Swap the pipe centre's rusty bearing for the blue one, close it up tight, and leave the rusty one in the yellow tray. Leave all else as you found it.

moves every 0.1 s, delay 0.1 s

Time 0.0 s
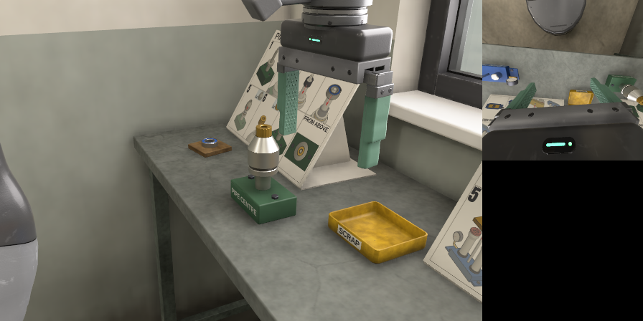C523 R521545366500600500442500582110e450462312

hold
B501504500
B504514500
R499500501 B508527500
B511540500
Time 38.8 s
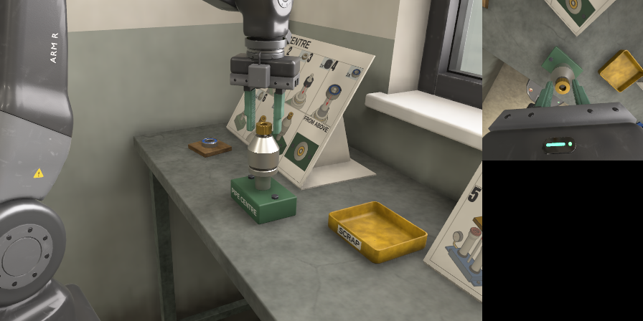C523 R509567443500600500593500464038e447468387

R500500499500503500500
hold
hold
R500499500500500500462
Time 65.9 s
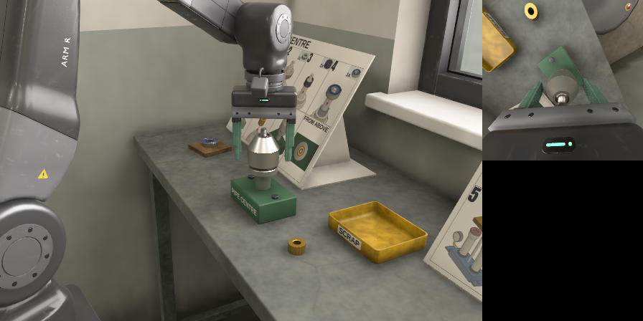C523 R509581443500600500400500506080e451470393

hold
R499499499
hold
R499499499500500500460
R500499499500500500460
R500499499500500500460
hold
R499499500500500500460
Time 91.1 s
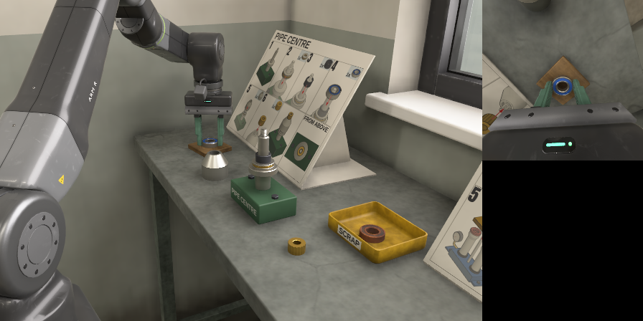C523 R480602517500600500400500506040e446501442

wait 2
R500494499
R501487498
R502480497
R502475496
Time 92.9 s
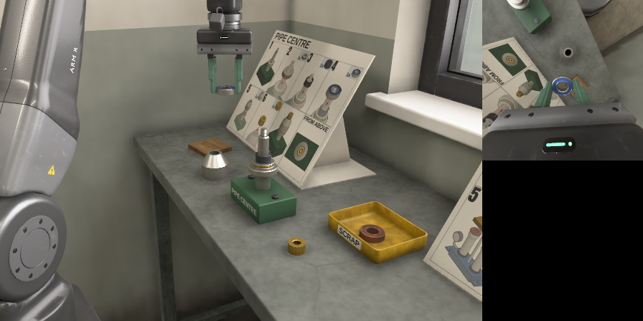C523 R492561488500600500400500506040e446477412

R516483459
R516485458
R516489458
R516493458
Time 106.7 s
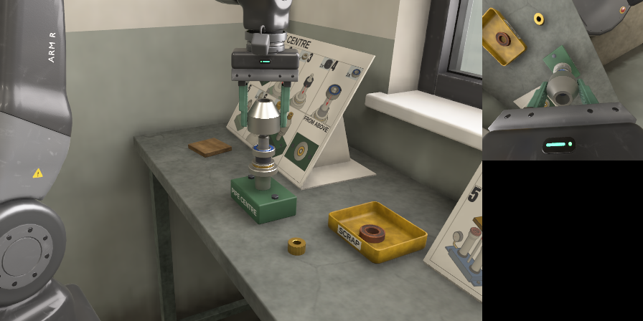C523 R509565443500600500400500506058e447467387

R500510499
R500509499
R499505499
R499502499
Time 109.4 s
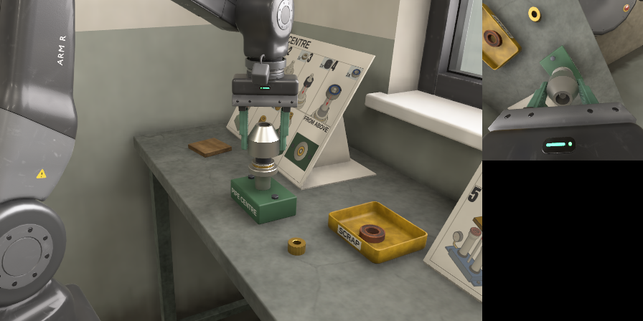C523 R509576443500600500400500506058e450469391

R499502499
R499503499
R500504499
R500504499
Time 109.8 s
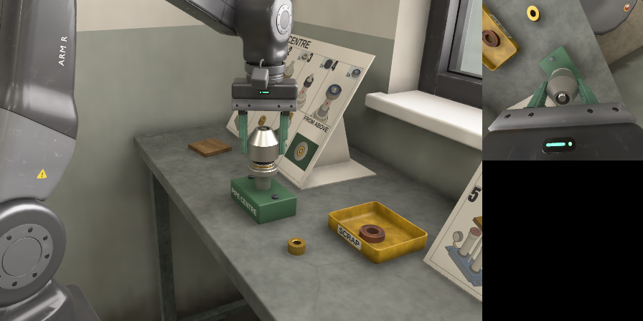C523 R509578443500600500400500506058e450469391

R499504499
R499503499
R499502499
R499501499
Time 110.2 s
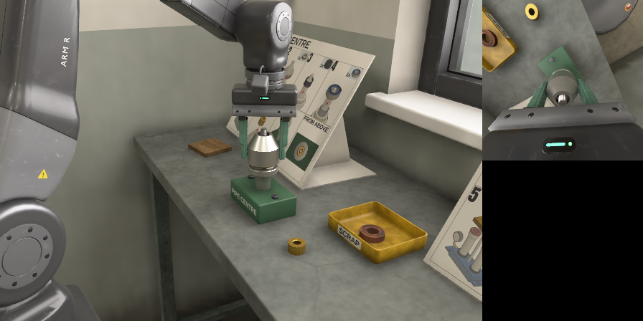C523 R509580443500600500400500506058e451470392

R499501499
hold
hold
R500500499
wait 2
R500502499500500500518
hold
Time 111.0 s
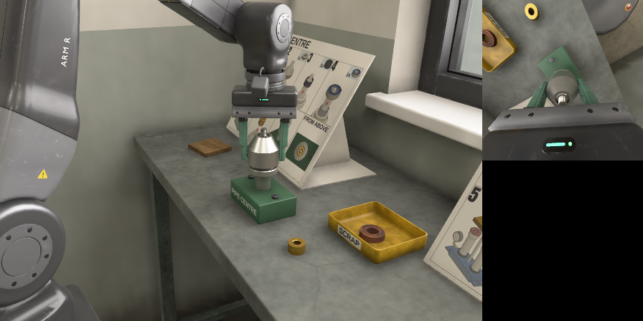C523 R509581443500600500400500506058e452470393

hold
hold
R499499499
hold
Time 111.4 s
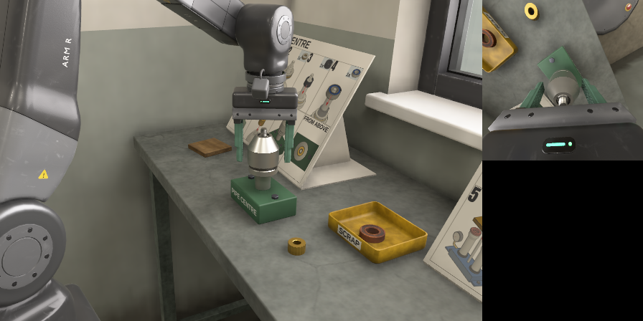C523 R509582443500600500400500506076e452470393

hold
hold
R500495499
R500489499
R501482498
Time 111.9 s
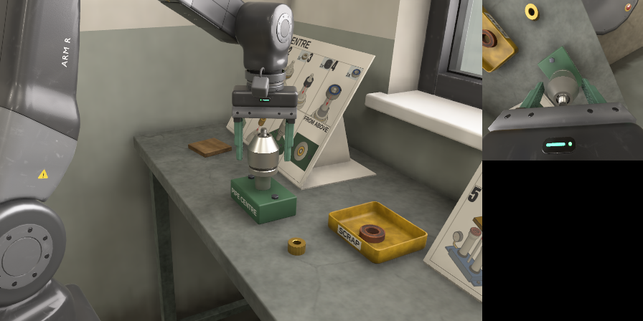C523 R509579443500600500400500506076e451470392

R501477496
R502470494
R502466491
R503465486
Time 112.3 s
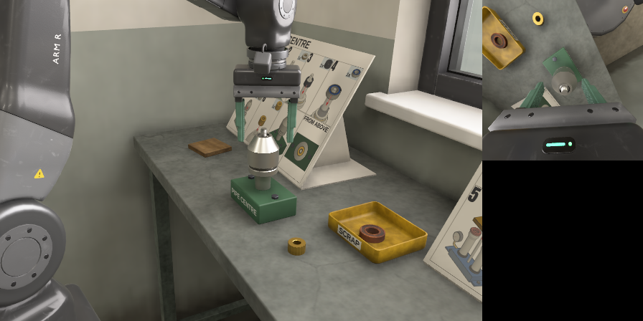C523 R510568441500600500400500506076e448467386

R505467480
R509474473
R511484468500500500469
R511499465
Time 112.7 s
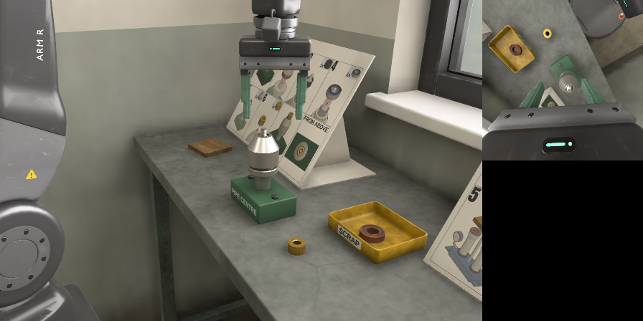C523 R513557432500600500400500506076e445465380

R510511466
R509520469
R509526473
R508530477
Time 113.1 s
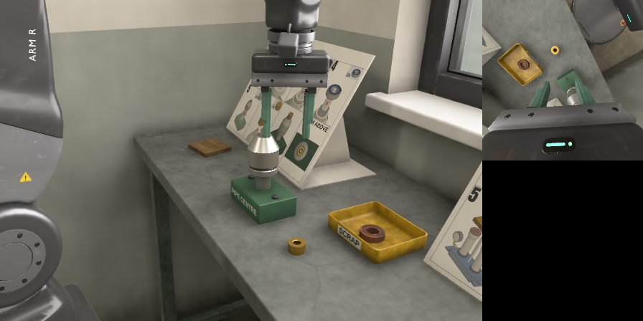C523 R517564417499600500400499506045e445465376

R506533479
R504535482
R503537484
R503538487
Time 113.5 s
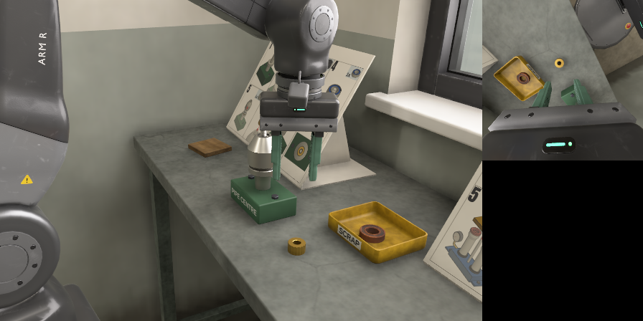C523 R519578410499600500400499506045e450466377

R502538490
R501536493
R501534495
R501530496
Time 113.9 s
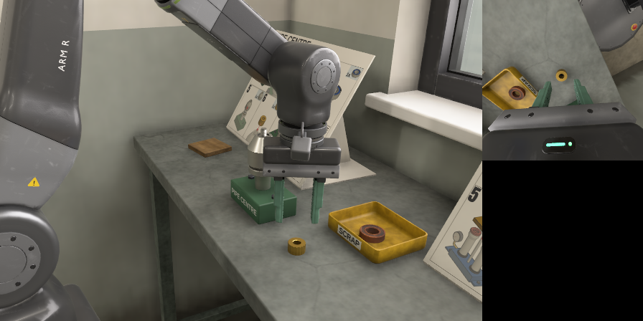C523 R520594406499600500400499506045e458469382

R501525497
R500518499
R499511500
R499505500
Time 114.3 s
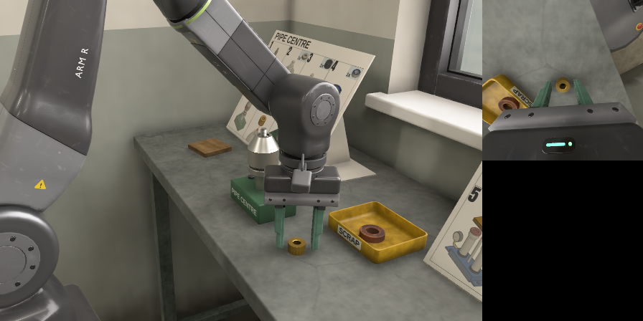C523 R521604405500600500400500506045e465473387

R499502500
hold
R499500499
R500500499
hold
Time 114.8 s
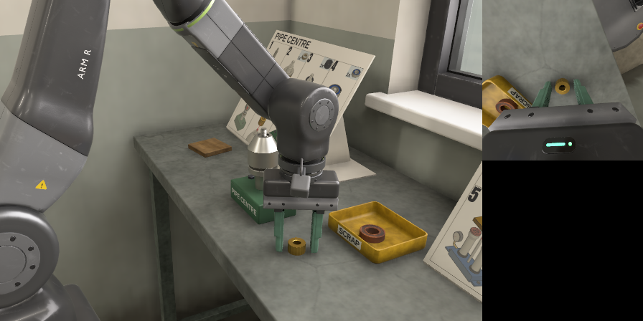C523 R521605405500600500400500506045e467473387

hold
hold
R499499500500500500460
R499499500500500500460
R499499500500500500460
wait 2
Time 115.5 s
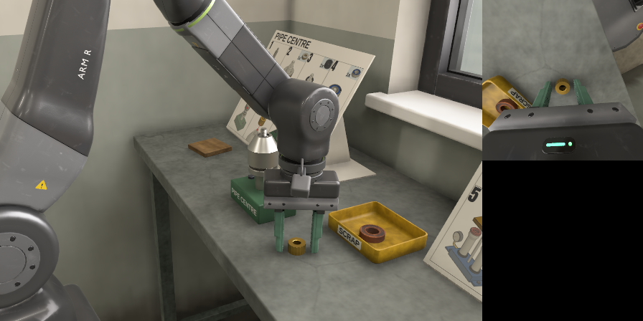C523 R521605405500600500400500506041e467473388

R500500500500500500470
hold
hold
R499500499
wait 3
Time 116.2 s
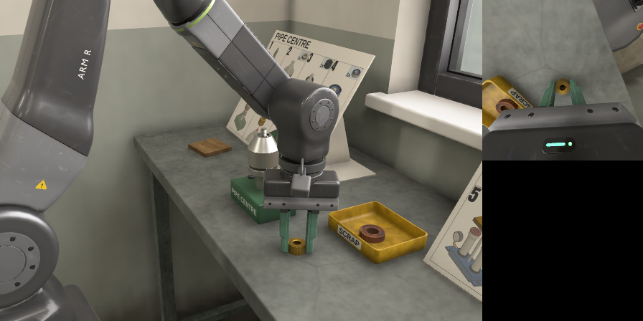C523 R521605405500600500400500506028e467473388

hold
R499497500500497500500
R500495500500493500500
R500491500500488499500
R500488500500483499500
R499485501500481500500
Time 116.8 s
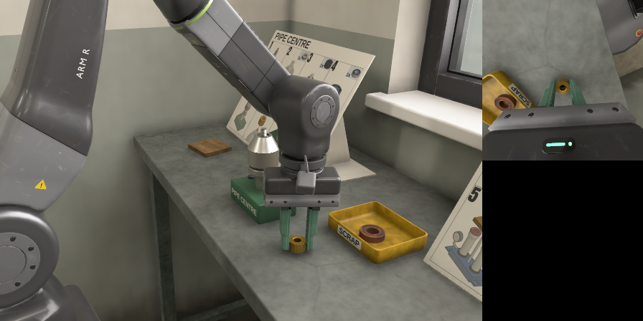C523 R521603405500600500400500496028e465473387

R499484502500481500500
R499482502500482500500
R498480501500482500500
R498478502500481500500
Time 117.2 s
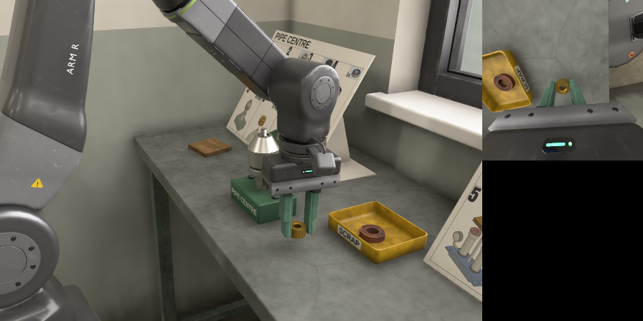C523 R521596406500600500405500469028e461470384

R498476504500481500500
R498476505500481500500
R498476505500481500500
R498475506500482500500
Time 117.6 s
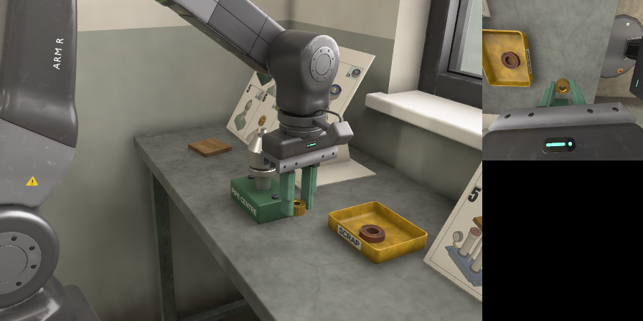C523 R520587407500600500417500444028e455468381

R498476507500482500500
R497477509500481500500
R496477510500481501500
R495477511500481501500
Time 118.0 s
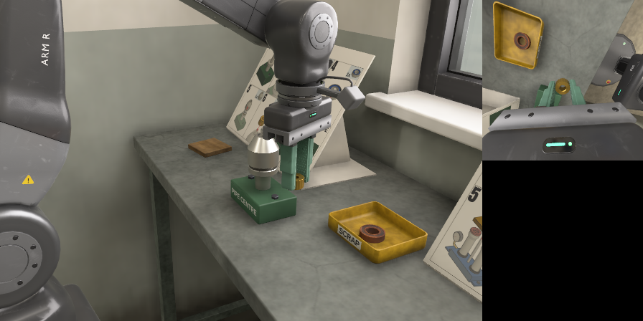C523 R520577411500600500436500423028e450466378

R495478511500482500500
R494480514500482500500
R493481515500481500500
R494482516501481500500
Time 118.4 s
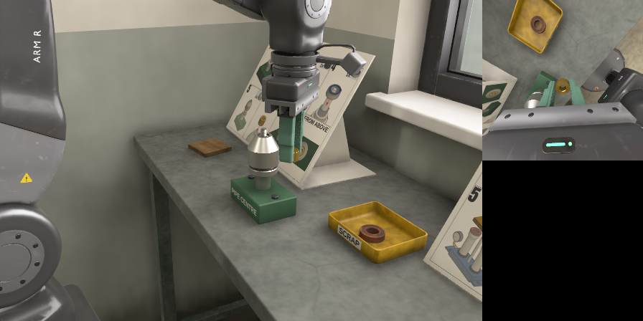C523 R518568416500600499459499409028e446465377

R494483515501482500500
R494484517500482500500
R493485519500481500500
R493487521500481500500
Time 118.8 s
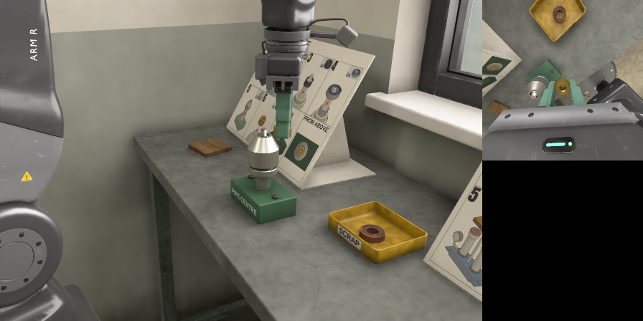C523 R515559424500600500490500401028e444465377

R493491522500481500500
R492495523500481501500
R492498523500482501500
R493502521501482500500
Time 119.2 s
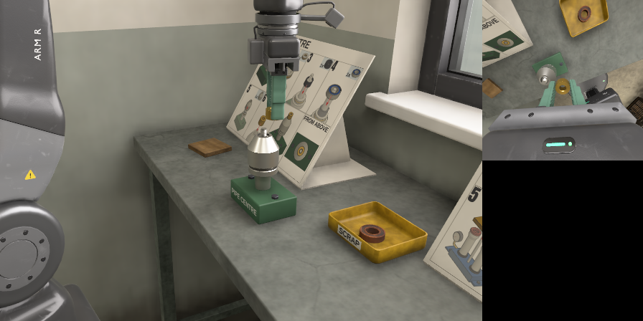C523 R513556432500600499515499401028e444465380

R494507518501481500500
R495510513500481500500
R495510510500481500500
R496510506501482500500
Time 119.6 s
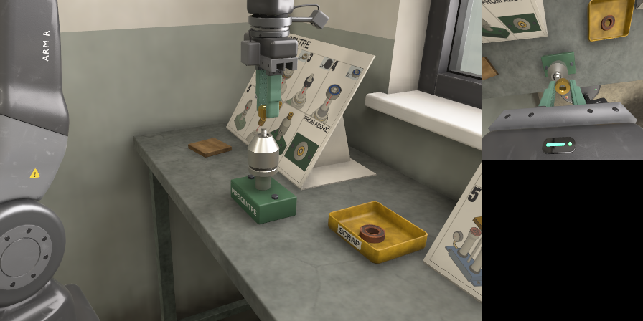C523 R510559440500600499541499409028e446466384

R497509504501483500500
R499506502500487500500
R499503501500491500500
R499502500
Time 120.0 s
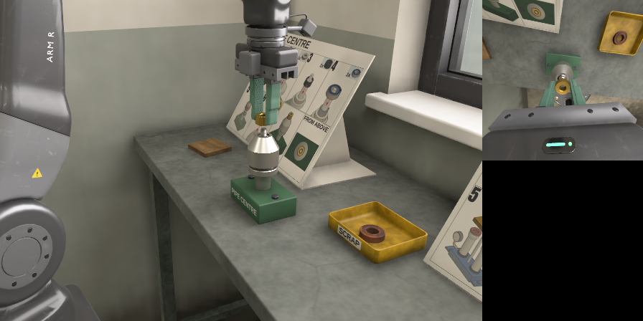C523 R509563443500600500563500422028e447467386

hold
R500501499
hold
hold
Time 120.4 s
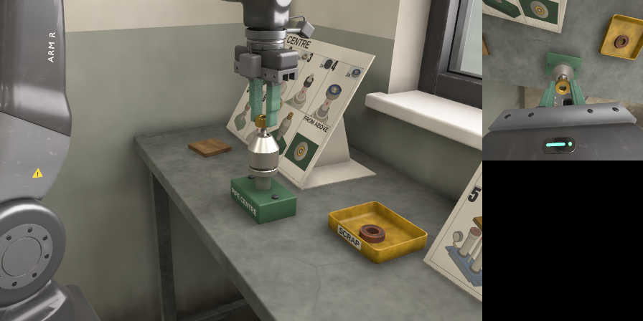C523 R509564443500600500565500424028e447467386

R499500499
hold
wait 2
R500500500
R501501500
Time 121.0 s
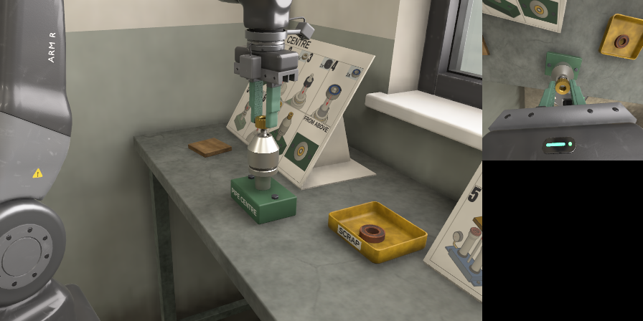C523 R509564443500600500565500424028e447467386

hold
R500501499
R499502499
R499503499
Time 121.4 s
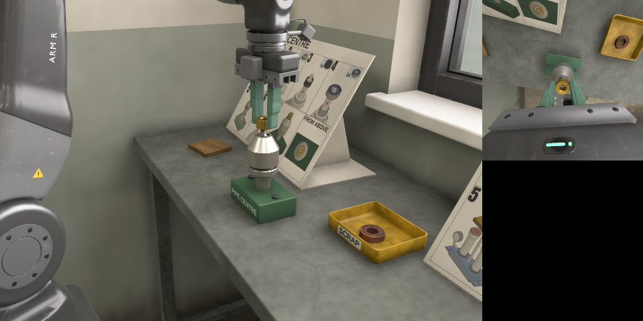C523 R510565443500600500565500424028e447467387

hold
R500501499
R500501499
R499501499
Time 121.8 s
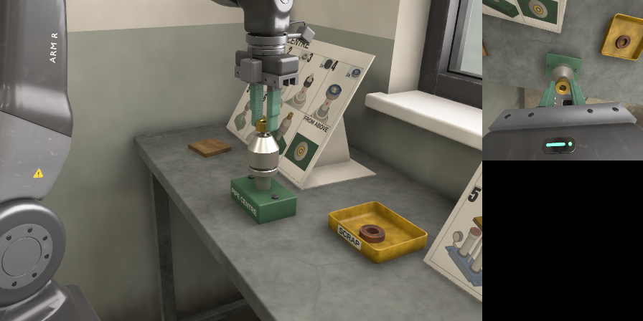C523 R510566443500600500565500424028e447468387

R499501499
R500500499
hold
hold
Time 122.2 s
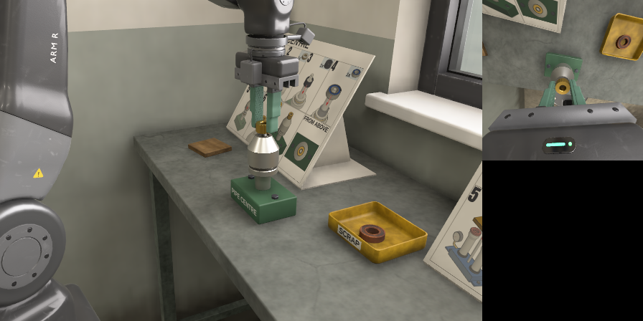C523 R510567443500600500565500424028e448468387

R500500499500502500500
R500501499500506500500
R500501499500512500500
R500501499500518500500
R500501499500525500500
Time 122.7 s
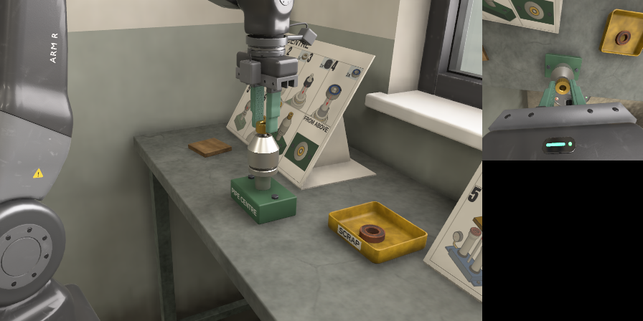C523 R510567443500600500555500416028e448468387

R500501499500531500500
R500501499500536500500
R499502499500540500500
R499502500500542500500
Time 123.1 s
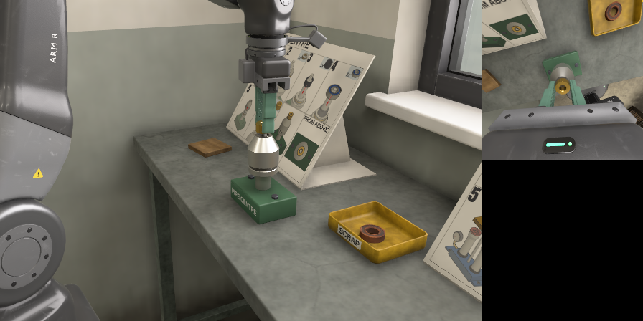C523 R510567443500600500518500402028e448468387

R499502500500543500500
R499501500500543500500
R499501500500543500500
R499501500500543500500
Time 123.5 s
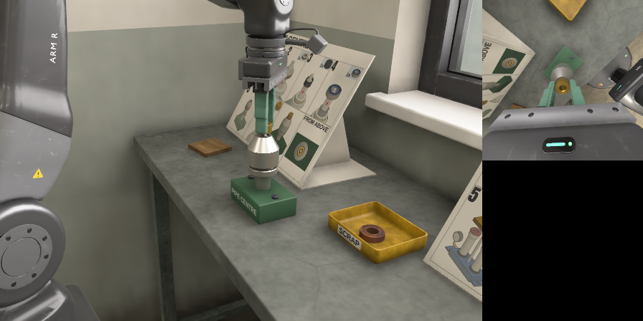C523 R509567443500600500458500409028e448468387

R500501500500543500500
R500501501500543500500
R500501501500542500500
R500501501500542500500
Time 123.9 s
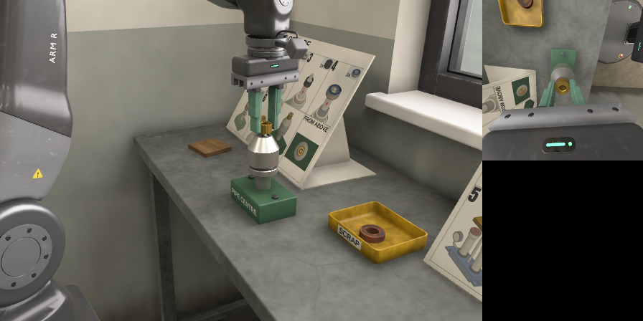C523 R509567443500600500409500458028e447468387

R500501501500543500500
R500501501500543500500
R501501501500543500500
R501501501500543500500
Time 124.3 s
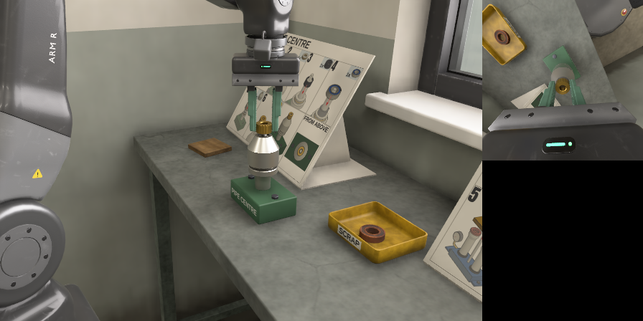C523 R509567443500600500401500511028e447468387

R501500501500543500500
R501501501500542500500
R501501501500542500500
R501501501500543500500
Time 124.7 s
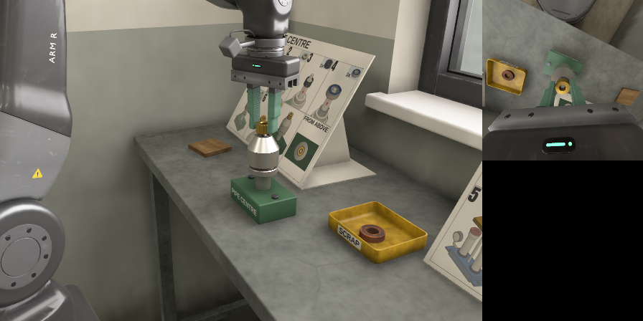C523 R509567443500600500425500566028e447468387

R501501500500543499500
R502500500500543499500
R502500500500543500500
R502500500500543499500
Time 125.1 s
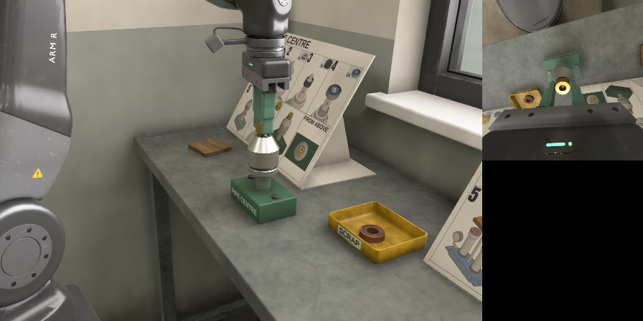C523 R509567443499600500486500599028e448468387

R502500500500543499500
R502500500500543499500
R502501499500543499500
R502501499500542499500
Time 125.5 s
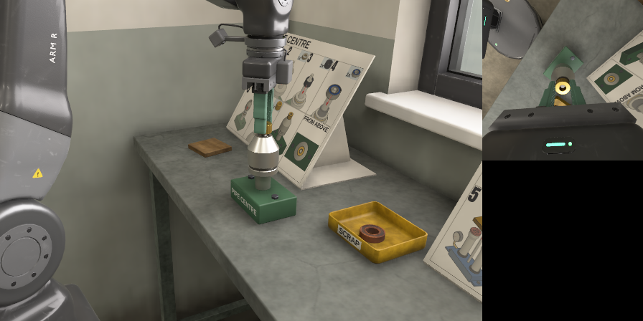C523 R509567443499600500539500592028e448468387

R502501499500542500500
R501501499500543500500
R501501499499543499500
R501500499499543499500
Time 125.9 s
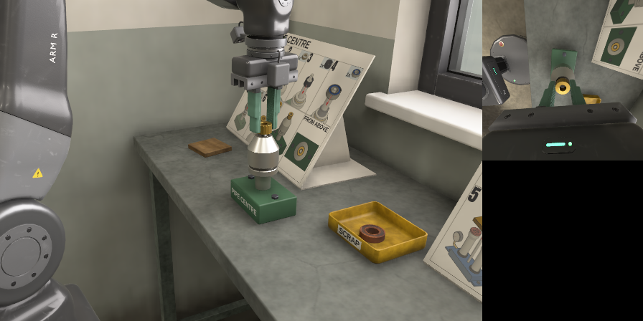C523 R509567443499600501585500552028e448468387

R501500498500542500500
R501500498500539500500
R500500498500535500500
R500500498500528500500
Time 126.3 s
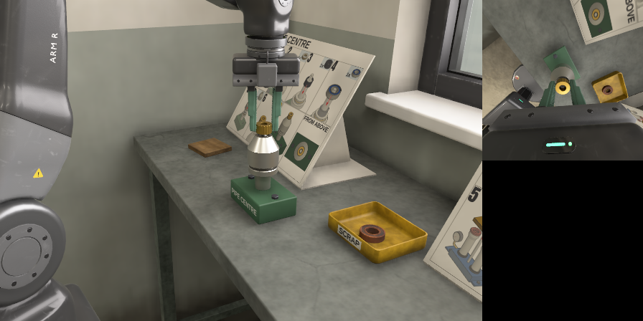C523 R509567443500600500600500495028e448468387

R500501498499521500500
R500501498499515500500
R500501498500510500500
hold
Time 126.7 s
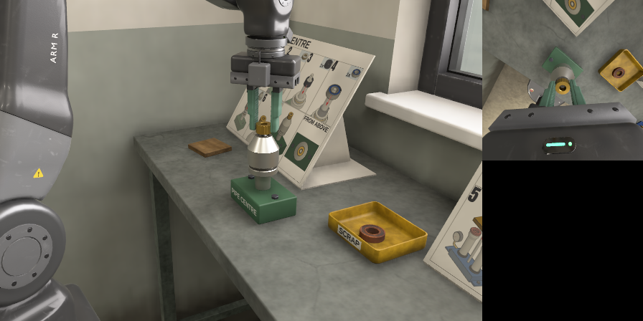C523 R509567443500600500592500461028e448468387

hold
R499501498500500500515
R499501498500500500510
hold
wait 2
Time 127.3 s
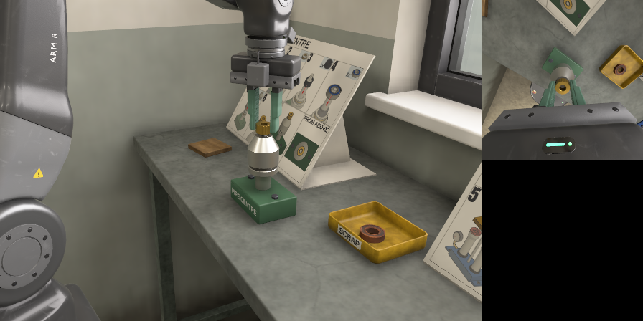C523 R509567443500600501591500459028e447468387

R500500499
R500500500
R500499500500497500500
R499499500500493500500
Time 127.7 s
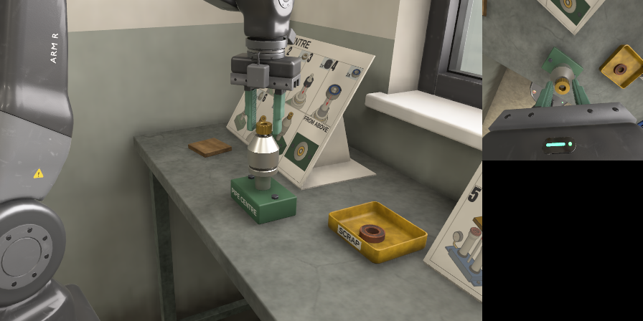C523 R509567443500600500592500460038e448468387

R499499500500488500500
R500499500500483500500
R500499499500476500500
R500500499500469500500
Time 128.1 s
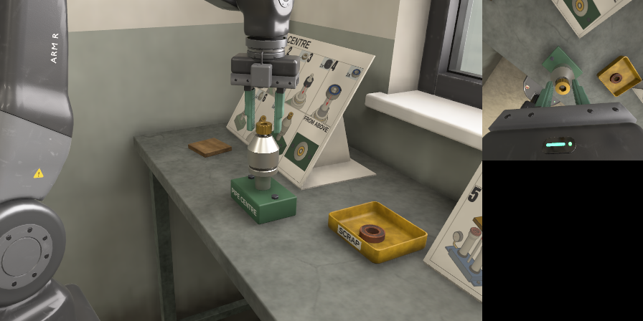C523 R510567443500600500599500484038e448468388

R499500499500460500500
R500499499500453500500
R499499499500449500500
R499499499500448500500
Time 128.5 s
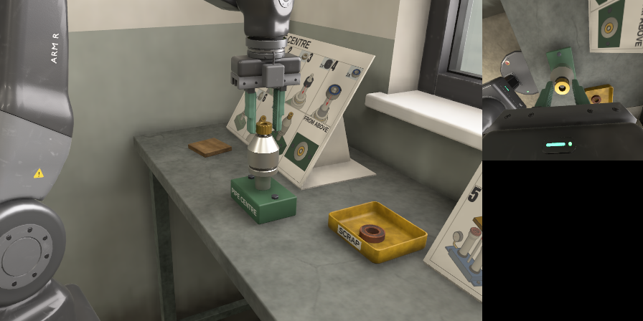C523 R509567443500600500588500548038e448468388

R499500500500448500500
R500500500500448500500
R500500499500448500500
R500499499500448500500
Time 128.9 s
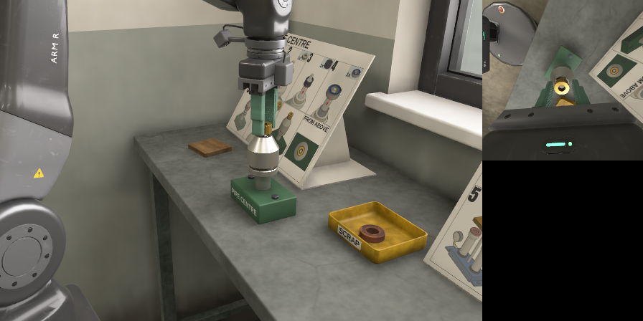C523 R509567444500600500539500592038e448468388

R500499499500448500500
R500500499500448500500
R499500499500448500500
R499499499500448500500
